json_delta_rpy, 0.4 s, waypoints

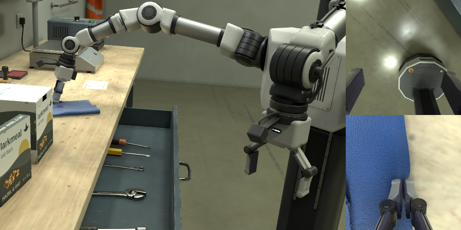R 518 -794 173, 26 -10 -96, -36 -93 0, 3. L 680 248 308, 0 0 -100, 0 -100 0, 96. Camera 1315 579 650, -69 -65 -31, -70 71 8

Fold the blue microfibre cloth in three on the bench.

{"right": {"position": {"x": 6.7, "y": 16.8, "z": 16.4}, "rotation": {"roll": -0.2, "pitch": 0.2, "yaw": 0.0}, "grip": 0.00}, "left": {"position": {"x": 0.6, "y": -1.2, "z": 0.5}}}
